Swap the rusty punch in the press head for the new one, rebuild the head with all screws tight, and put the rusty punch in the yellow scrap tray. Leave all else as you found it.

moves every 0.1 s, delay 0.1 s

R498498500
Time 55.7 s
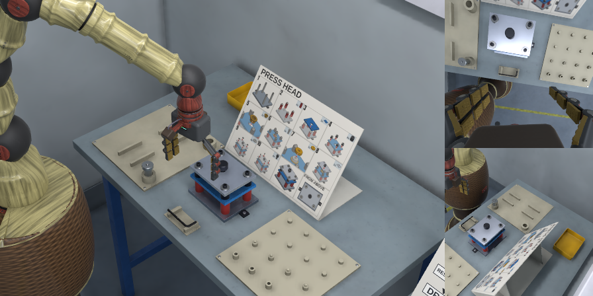C541 R477806591500600500579500439132e387682594

B499498500
B496494500
B492489500
B487483500
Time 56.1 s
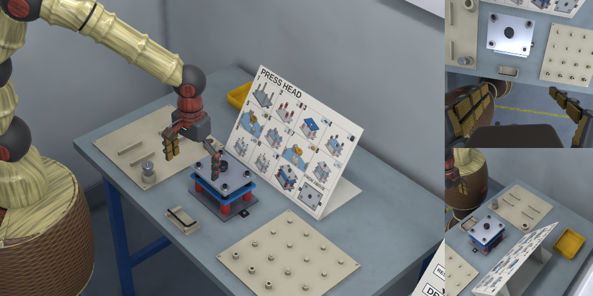C541 R477806590500600500579500439132e388682593

B483478500
B480473500
R500499499 B478468500
B475465500
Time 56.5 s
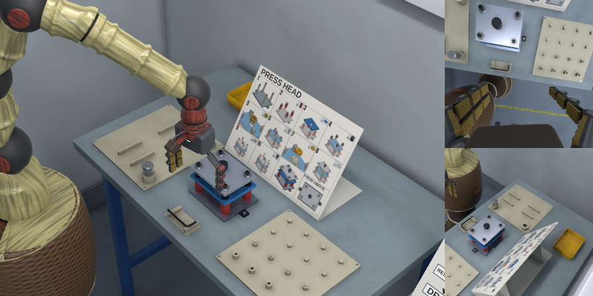C541 R481806577500600500579500439132e391682582

B472462500
B471460501
B470458501
B469458500
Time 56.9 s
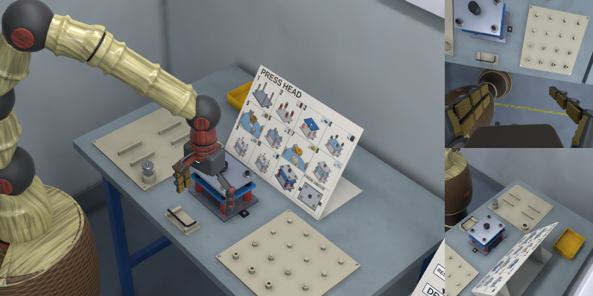C541 R487806557500600500580500439132e397682563

B469458500
B470459500
B472461500
B474464500
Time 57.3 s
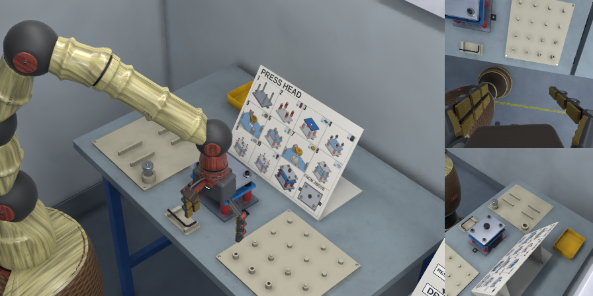C541 R493806536500600500580500439132e403682542

B477468500
B480472500
B483476500
B486481500
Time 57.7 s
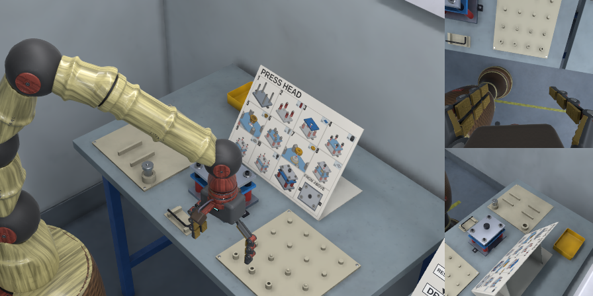C541 R498806520500600500580500439132e408682525

B490487500
B495493500
hold
hold
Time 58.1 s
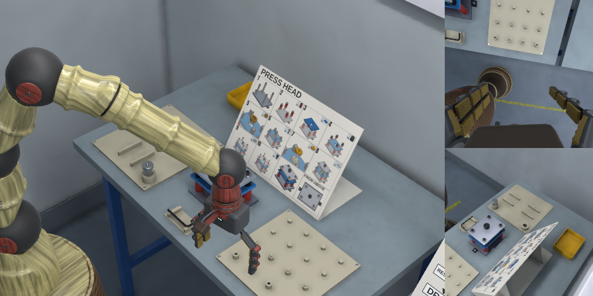C541 R500806514500600500579500439132e410682518

hold
hold
hold
hold
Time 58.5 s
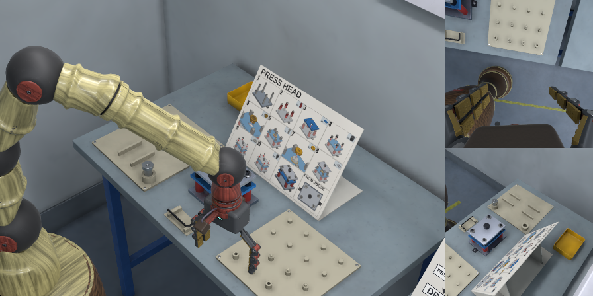C541 R500806515500600500580500439132e410682518

hold
hold
hold
hold
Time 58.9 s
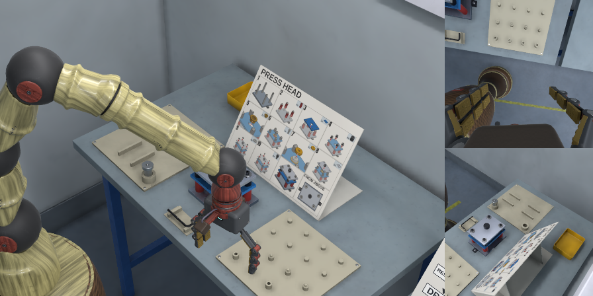C541 R500806515500600500580500439132e410682518

Re500504500
Re498506500
Re497508500
R499496500e497508500
Re496510500
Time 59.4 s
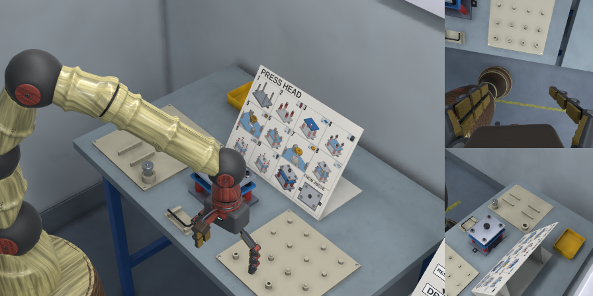C541 R500806515500600500580500439132e409684518

Re496512500
Re495514500
Re495515500
Re495516500
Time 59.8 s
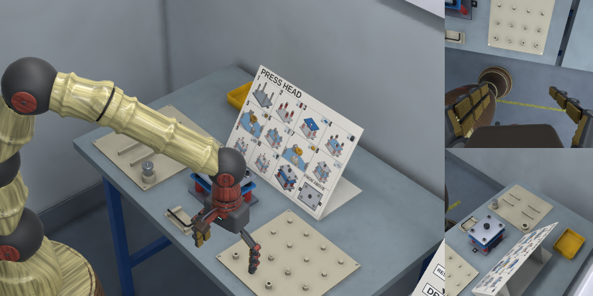C541 R500806515500600500580500439132e406689518

Re495516500
Re495516500
Re496516500
Re496516500
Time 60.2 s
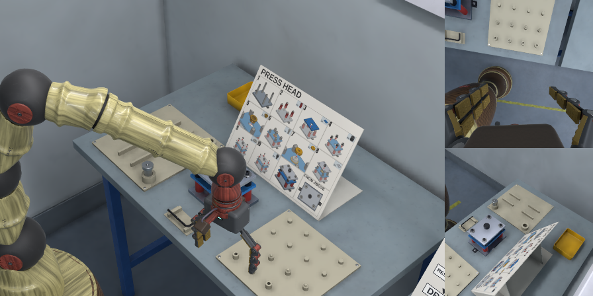C541 R500806515500600500580500439132e403695518

Re496516500
Re497516500
Re497515500
Re498515500
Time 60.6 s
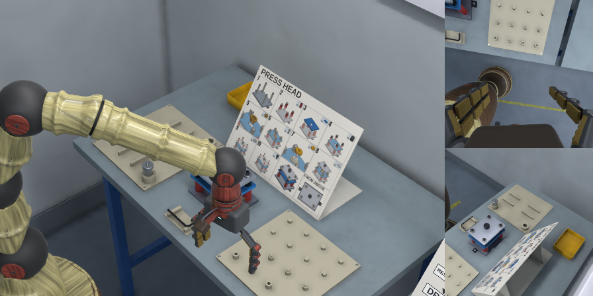C541 R500806515500600500580500439132e401702518

Re498515500
Re498515500
Re498515500
Re498515500
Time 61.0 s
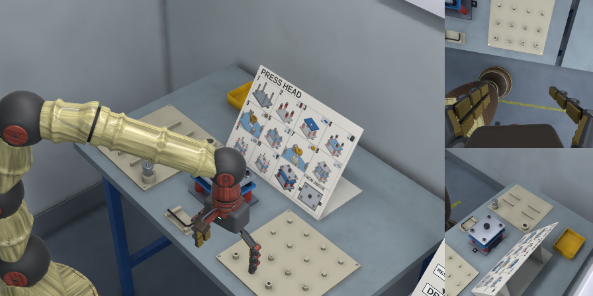C541 R500806515500600500580500439132e399708518

Re499515500
Re499515500
R499499499e499515500
Re499515500
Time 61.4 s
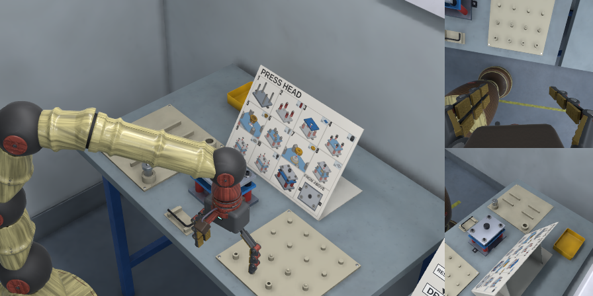C541 R500805515500600500580500439132e397715518

Re499515500
R498499500e499515500
Re499515501
Re500514501
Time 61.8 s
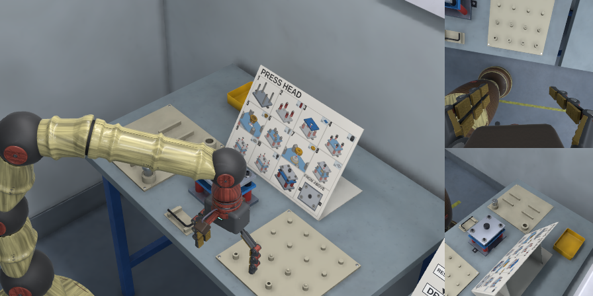C541 R500806515500600500580500439132e396721518

Re501510500
R499499500e501506501
hold
hold
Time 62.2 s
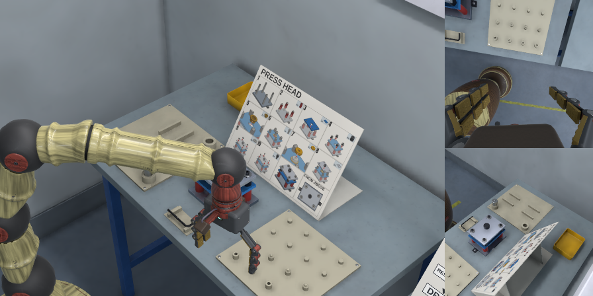C541 R500806515500600500580500439132e396726518

hold
R498492506500510500500
R498485516500522500460
R498487532500532500460
